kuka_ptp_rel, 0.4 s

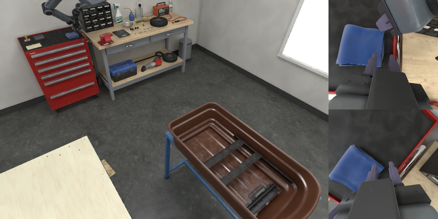R joints 43 19 -70 67 -37 -43 72, 573 -69 1028, 41 11 -91, 45 -89 10, 31. L joints 56 18 -117 85 2 -43 100, 469 -30 1024, 58 -35 -74, -42 -90 10, 33. Torso joints 753. Base. Camera -1779 1496 2049, 40 -62 -68, -84 -55 0

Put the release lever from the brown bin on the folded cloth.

R: PTP_REL {A1 0.00, A2 0.79, A3 0.72, A4 1.52, A5 -1.20, A6 -0.63, A7 0.63}
L: PTP_REL {A1 0.24, A2 0.34, A3 0.40, A4 0.77, A5 -0.48, A6 -0.37, A7 0.00}
